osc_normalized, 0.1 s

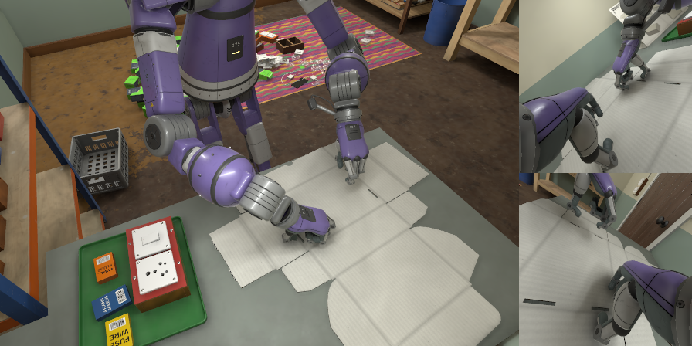R 530 -107 -1, 1 0 -100, 41 91 1, 30, tips 15 16 107, 16 78 108, 6 44 74, -10 40 66. L 461 61 51, 15 -7 -99, -89 42 -17, 29, tips 16 -16 107, 16 -77 108, 6 -44 74, -10 -41 66. Base. Camera 820 -409 677, -58 35 -74, 54 84 -3

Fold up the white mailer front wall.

[0.000, 0.000, 0.000, 0.000, 0.000, 0.000, 0.29, 0.000, 0.000, 0.000, 0.000, 0.000, 0.000, 0.000, 0.000, 0.000, 0.000, 0.000, 0.000, 0.009, -0.001, -0.025, -0.004, 0.004, 0.001, 0.40, 0.000, 0.000, 0.000, 0.000, 0.000, 0.000, 0.000, 0.000, 0.000, 0.000, 0.000, 0.000, 0.000, 0.000, 0.000]
